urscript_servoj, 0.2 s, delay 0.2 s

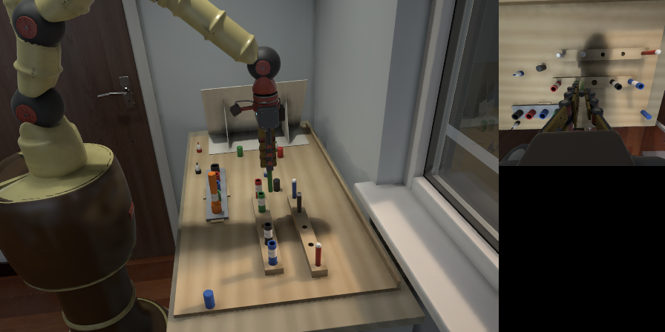R joints 10 20 29 82 0 49 -10, 641 -109 213, 0 0 -100, 0 -100 0, 12. Torso joints 274. Base. Camera 526 -1025 732, 6 87 -49, 99 -10 -7
servoj([0.1775, 0.3537, 0.4992, 1.4260, -0.0009, 0.8551, -0.1800])
rq_move(232)
set_torso([0.274])
set_base([0.000, 0.000, 0.0000])

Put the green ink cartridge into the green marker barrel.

servoj([0.1460, 0.3018, 0.5303, 1.4969, 0.0040, 0.8120, -0.1521])
rq_move(241)
set_base([0.000, 0.000, 0.0002])
